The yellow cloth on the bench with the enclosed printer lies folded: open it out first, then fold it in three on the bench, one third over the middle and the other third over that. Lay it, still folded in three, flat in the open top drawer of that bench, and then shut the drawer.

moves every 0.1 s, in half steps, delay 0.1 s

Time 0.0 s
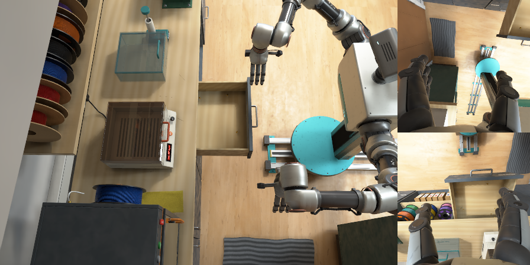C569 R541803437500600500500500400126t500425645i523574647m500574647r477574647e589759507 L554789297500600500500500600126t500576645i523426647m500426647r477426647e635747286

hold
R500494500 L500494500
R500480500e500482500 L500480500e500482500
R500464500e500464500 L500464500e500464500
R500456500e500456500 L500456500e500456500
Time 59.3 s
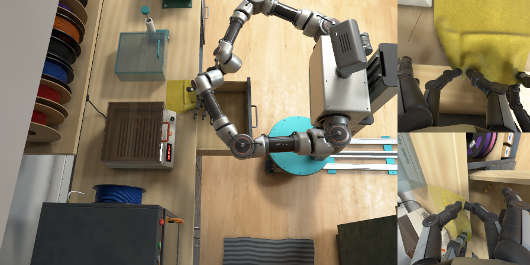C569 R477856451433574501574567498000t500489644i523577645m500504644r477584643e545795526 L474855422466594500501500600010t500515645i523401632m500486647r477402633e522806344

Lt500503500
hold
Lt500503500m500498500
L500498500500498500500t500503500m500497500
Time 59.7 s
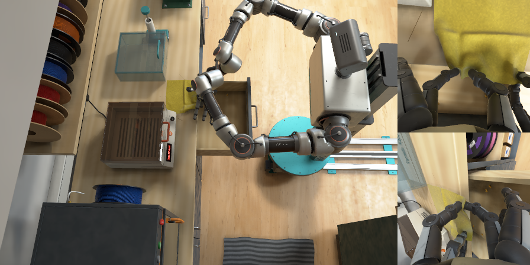C569 R477856451433574501574567498000t500489644i523577645m500504644r477584643e545795526 L474855422466594500502500600017t500518645i523398630m500484646r477397629e522806344

L501494502499490503500t500503500
L508480502498462508500t500506500m500494500
L516468502502434513500t500503500m500497500
L518472498518424520500t500506500m500494500
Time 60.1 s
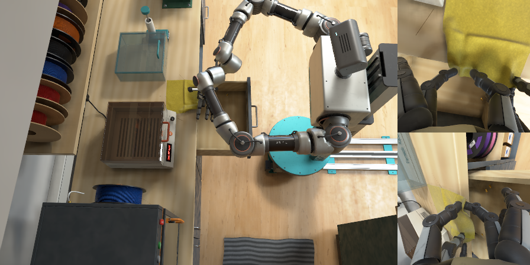C569 R476856451433574501574567498000t500489644i523577645m500504644r477584643e545795526 L475851422462592491475499597026t500522645i523398630m500479646r477397629e522803348

L516486492534428526500t500503500m500498500
R501500497 L514500481547434532500t500505500m500496500
L515506479557438537500t500503500e510546434
L516510480561440539500t500504500m500496500
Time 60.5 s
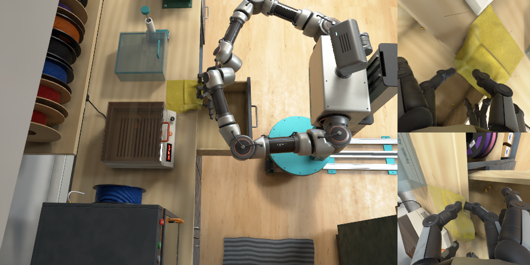C569 R477856451433574501574567498000t500489644i523577645m500504644r477584643e545795526 L478849419445584497436460566034t500527645i523398630m500475646r477397629e523808339

L514512481561440539500
L514512481560440537500t500503500m500497500
L514508484556444535500e510532482
L509506492536464522500e502506496
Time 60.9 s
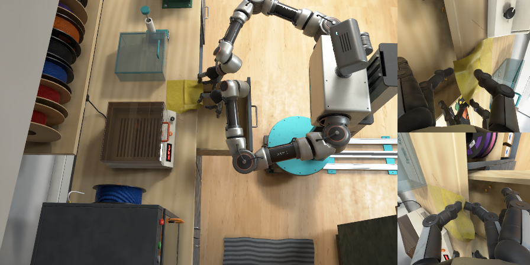C569 R477856451433574501574567498000t500489644i523577645m500504644r477584643e545795526 L481851415424565502436424509040t500530645i523398630m500472647r477397629e526818331

L503502498
L500500500501498502500
L500500500500500500500
hold
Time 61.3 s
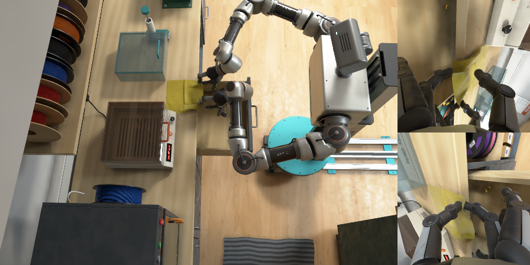C569 R477856451433574501574567498000t500489644i523577645m500504644r477584643e545795526 L481851415421562501438421501041t500530645i523398630m500471647r477397629e526818330

Rm500463471
Rt500523488i500507497m500471481
Rt500508496i500517491m500491495r500511492
Rt500497501i500523486m500508502r500517487
Rt500495501i500519487m500510502
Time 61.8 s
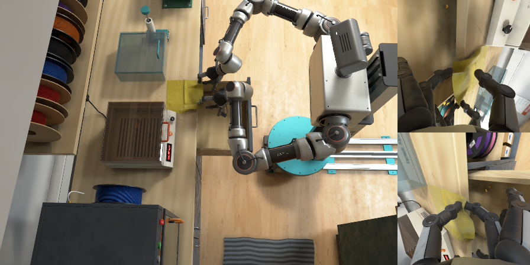C569 R477856451433574501574567498000t500489644i523592638m500506645r477589640e545795526 L481851415421562501438421501041t500530645i523398630m500471647r477397629e526818331

Rt500494501i500510492m500511502
Rt500496501i500504496m500507502r500507494
Rm500502500r500506495
Rt500497500m500502500r500506495
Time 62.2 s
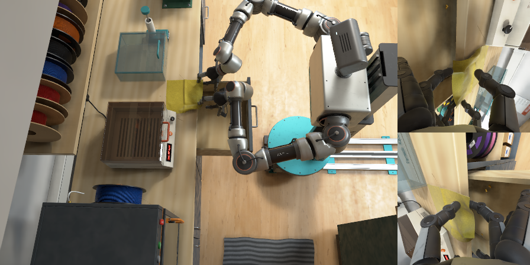C569 R477856451433574501574567498013t500484645i523602630m500515647r477597634e545795526 L481851415421562501438421501041t500530645i523398630m500471647r477397629e526818331

Rr500506495
hold
hold
Rt500497500m500502500
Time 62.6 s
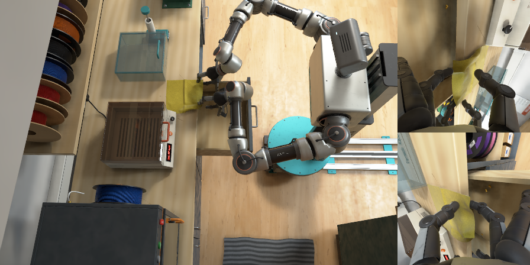C569 R477856451433574501574567498019t500481645i523602629m500517647r477602629e545795526 L481851415421562501438421501041t500530645i523398630m500471647r477397629e526818331

Rt500497500m500503500
Rt500497500
hold
R503500501t500497500m500502500
R514496500t500495500m500505500
R528490499501500504500t500498500m500503500
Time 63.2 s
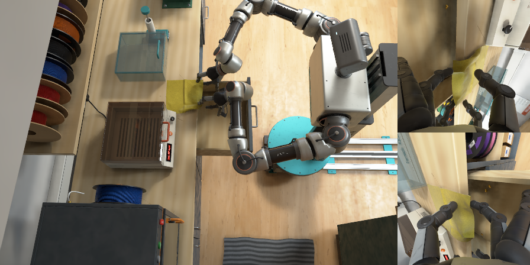C569 R478855451433574501574567498026t500477645i523602629m500521647r477602629e545795527 L481851415421562501438421501041t500530645i523398630m500471647r477397629e526818331

R526482495501500521500t500493500m500507500
R515478490500500533500t500493500m500507500e501494502
R506484491499500524500e499496498
Rm500503500e499498498
